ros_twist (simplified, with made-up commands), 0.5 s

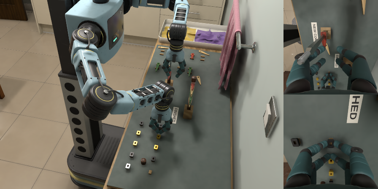R 387 -224 33, 0 0 -100, 100 6 0, 10, tips 19 -13 131, 19 13 130, -19 5 128, -19 -6 128. L 385 31 162, 0 2 -100, 100 5 0, 27, tips 19 22 131, 19 -21 131, -19 -21 131, -19 21 131. Base. Camera 527 -1064 976, -20 73 -66, 96 27 2

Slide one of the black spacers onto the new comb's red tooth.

right_twist: {linear: {x: -0.006, y: 0.030, z: 0.107}, angular: {x: 0.00, y: 0.00, z: 0.00}}
right_gripper: {position: 0.000}
right_thumb: {thumb_x: 0.000, thumb_y: 0.000, thumb_z: 0.000}
right_index: {index_x: 0.000, index_y: 0.000, index_z: 0.000}
right_middle: {middle_x: 0.000, middle_y: 0.000, middle_z: 0.000}
right_ring: {ring_x: 0.000, ring_y: 0.000, ring_z: 0.000}
left_twist: {linear: {x: 0.121, y: 0.042, z: 0.005}, angular: {x: 0.00, y: 0.00, z: 0.08}}
left_gripper: {position: 0.027}
left_thumb: {thumb_x: 0.000, thumb_y: 0.000, thumb_z: 0.000}
left_index: {index_x: 0.000, index_y: 0.000, index_z: 0.000}
left_middle: {middle_x: 0.000, middle_y: 0.000, middle_z: 0.000}
left_ring: {ring_x: 0.000, ring_y: 0.000, ring_z: 0.000}
cmd_vel: {linear: {x: 0.000, y: 0.000}, angular: {z: 0.000}}
